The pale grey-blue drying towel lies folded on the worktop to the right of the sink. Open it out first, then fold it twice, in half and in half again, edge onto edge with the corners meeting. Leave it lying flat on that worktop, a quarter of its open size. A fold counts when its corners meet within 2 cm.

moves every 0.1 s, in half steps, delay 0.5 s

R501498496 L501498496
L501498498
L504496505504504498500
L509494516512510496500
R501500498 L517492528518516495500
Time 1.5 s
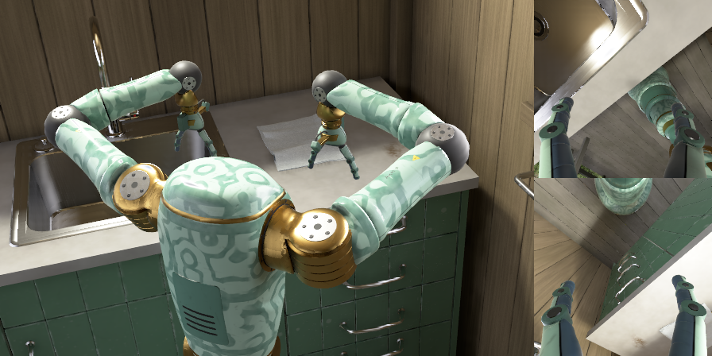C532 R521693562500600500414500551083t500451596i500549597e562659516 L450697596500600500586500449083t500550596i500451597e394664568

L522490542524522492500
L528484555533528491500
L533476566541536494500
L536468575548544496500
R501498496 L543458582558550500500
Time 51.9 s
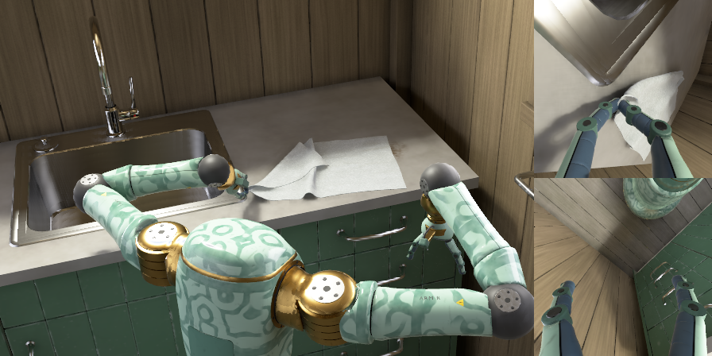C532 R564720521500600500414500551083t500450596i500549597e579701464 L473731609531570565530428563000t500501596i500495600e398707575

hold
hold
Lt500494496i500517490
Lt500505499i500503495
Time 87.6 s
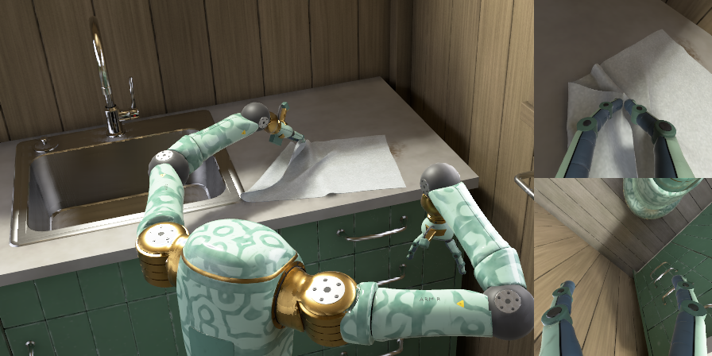C532 R564720521500600500414500551083t500450596i500549597e579702464 L506724654558565549576479438000t500506598i500496599e435704589

L465490512480478477500
L464492514480478477500
L465498512480478477500
L465502512480478477500
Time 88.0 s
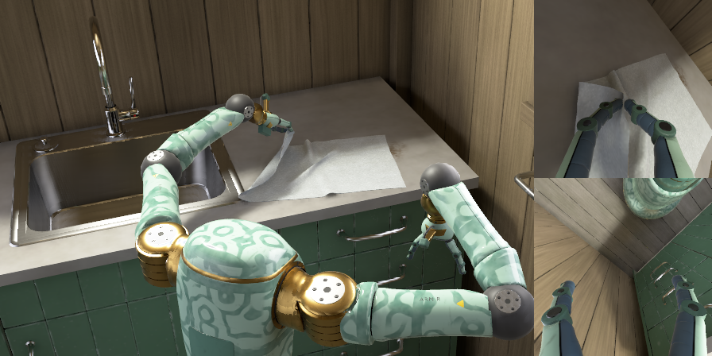C532 R564720521500600500414500551083t500450596i500549597e579702464 L497718658561561550579455459000t500506598i500496599e430703589

L464506514480478477500
L465510512480478477500
L466516511480478477500
L470520509481478478500
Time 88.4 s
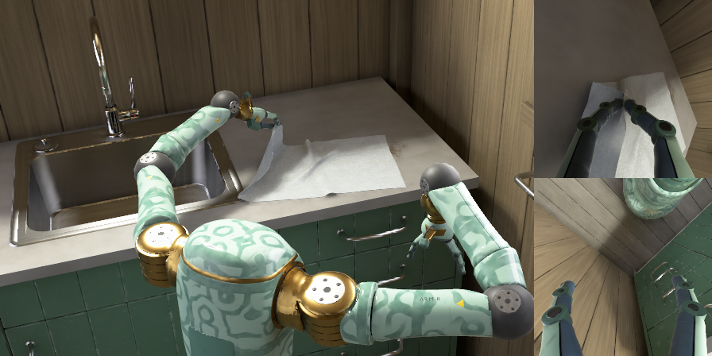C532 R564720521500600500414500551083t500450596i500549597e579702464 L490716661563558551575437480000t500506598i500496599e427704588

L473524508481478478500
L474528509480478477500
L474530509480478477500
L476528508481480478500
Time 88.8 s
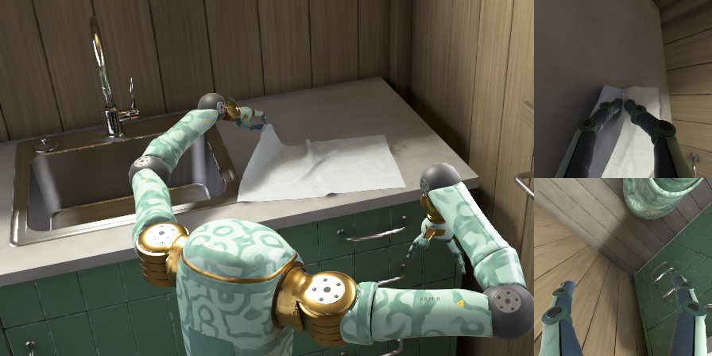C532 R564720521500600500414500551083t500450596i500549597e579702464 L484718664564556552566425499000t500506598i500496599e424706588

L483516503490486486500
hold
L499500497500500500500
hold
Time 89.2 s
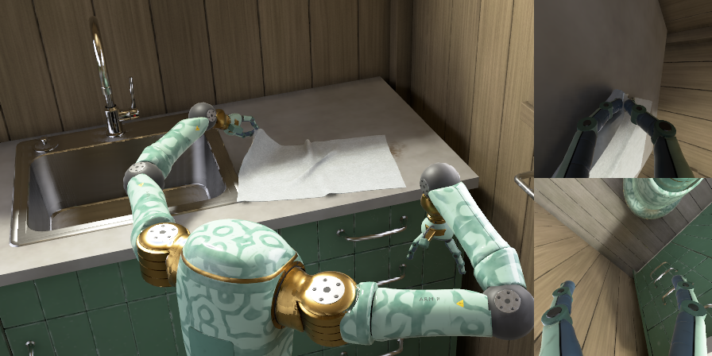C532 R564720521500600500414500551083t500450596i500549597e579702464 L478724667565553555550416521000t500506598i500496599e421709587

hold
hold
hold
L501496496
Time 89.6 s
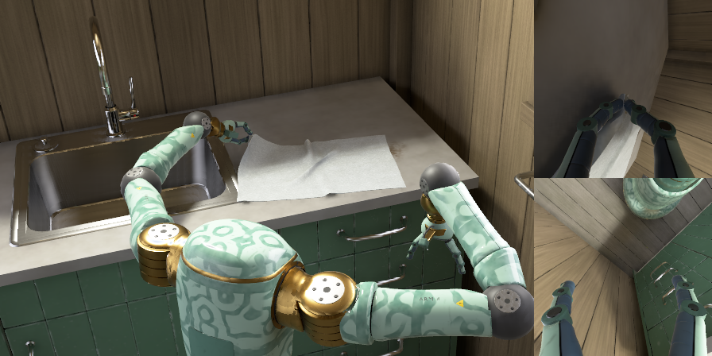C532 R564720521500600500414500551083t500450596i500549597e579702464 L474727668565550557538414533000t500506598i500496599e420711586

hold
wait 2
L490502500
L482508505
L478510507
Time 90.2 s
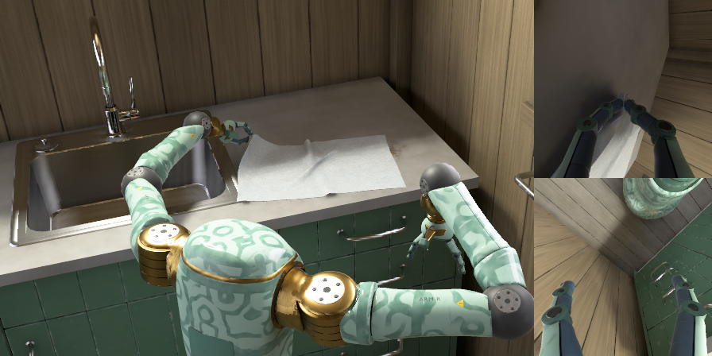C532 R564720521500600500414500551083t500450596i500549597e579702464 L475728668565551557539414533000t500506598i500496599e420711586

L478510507
L478510507
L479508505
L487504501
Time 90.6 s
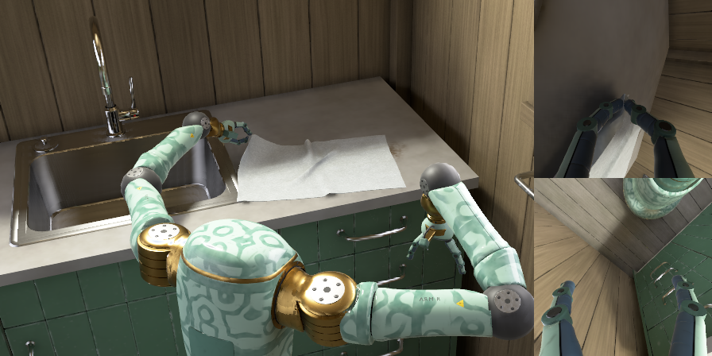C532 R564720521500600500414500551083t500450596i500549597e579702464 L473728669565551557539414533000t500506598i500496599e420711586

hold
hold
hold
Lt500486493i500521488
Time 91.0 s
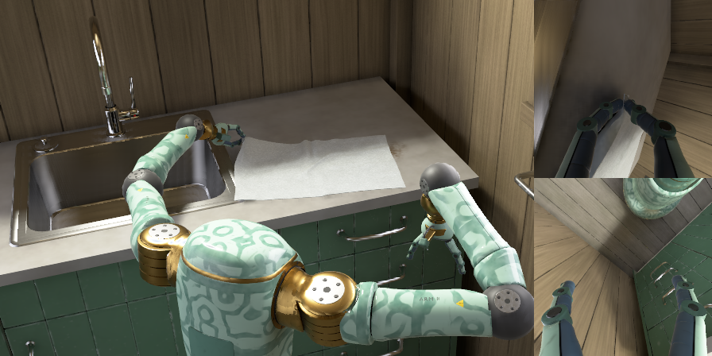C532 R564720521500600500414500551083t500450596i500549597e579702464 L469731671565551557539414533000t500506598i500496599e420713586

Lt500495496i500509494
Lt500505498i500495497
Lt500509499i500490498
Lt500510499i500488498
Lt500506500i500491500
Li500496500
hold
L491496499t500499500
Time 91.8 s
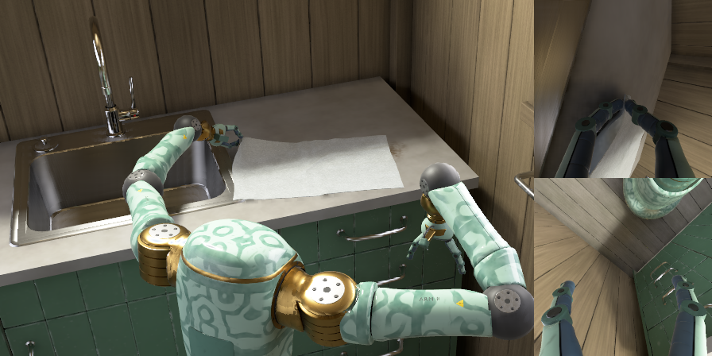C532 R564720521500600500414500551083t500450596i500549597e579702464 L468731671565551557539414533000t500507597i500496598e420713586

L477494501
L471482500
L475466498
L488454497502502501500
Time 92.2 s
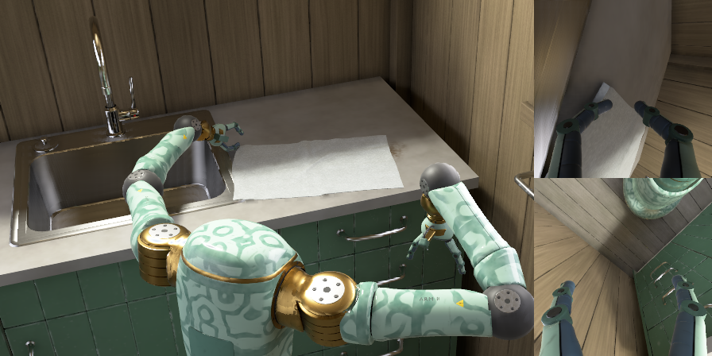C532 R564720521500600500414500551083t500450596i500549597e579702464 L468731671565551557539414533019t500515596i500485596e420713586

L502450494504502508500
L519454486509504516500
L535462478513508523500
L543468476516510530500e506468502
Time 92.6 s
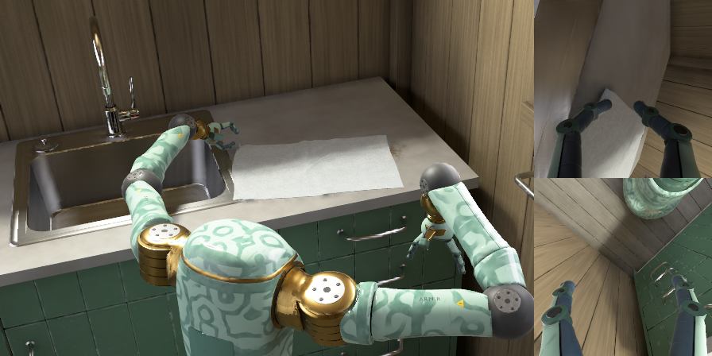C532 R564720521500600500414500551083t500450596i500549597e579702464 L463729672565551557538414533018t500514596i500485597e419711586

L546470475518510531500e511472502
L547470474518510531500e513476502
L548472472518510531500
L557478466518510531500
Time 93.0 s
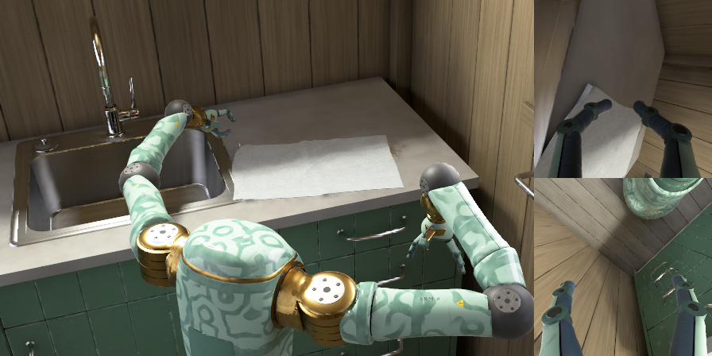C532 R564720521500600500414500551083t500450596i500549597e579702464 L464720671563552557544415529018t500514596i500485597e419708586

L569488455518510531500
L580496446518510531500
L584498444516510530500
L584498444516510530500
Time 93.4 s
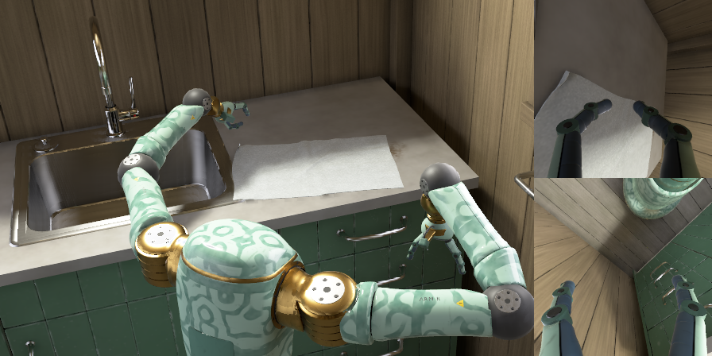C532 R564720521500600500414500551083t500450596i500549597e579701464 L474714666555559560564425515018t500514596i500485597e420702586

L583500445516510533500
L583498445518510531500
L583500445518510531500e570476499
L581502444516510530500e575476496
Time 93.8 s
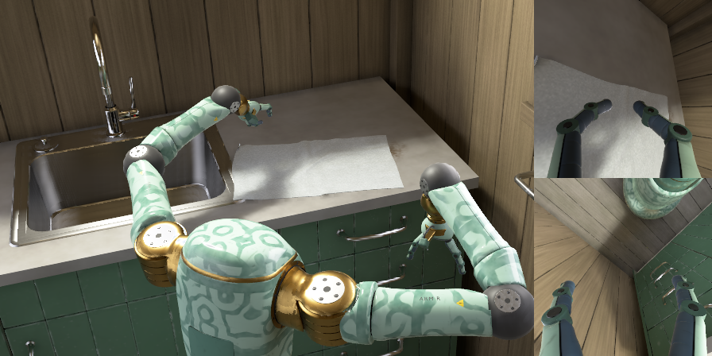C532 R564720521500600500414500551083t500450596i500549597e579701464 L488712658545562564581441501018t500514596i500485597e424698587

L580506446514510529500
L580514450511508522500
L577528453509504516500
L576538455507504512500
